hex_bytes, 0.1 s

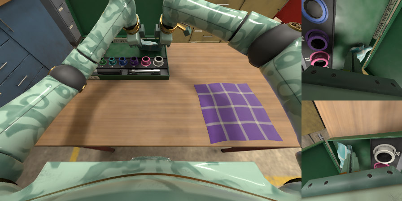R 49 311 512, -13 88 45, 1 46 -89, 3. L -58 312 512, 14 88 46, -1 -46 89, 4. Base. Head 0 60. Camera 384, 0 87 50, 100 0 0

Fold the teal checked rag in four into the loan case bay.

81586685877480B809FFF8037B28468918017ECFFF800800800800800
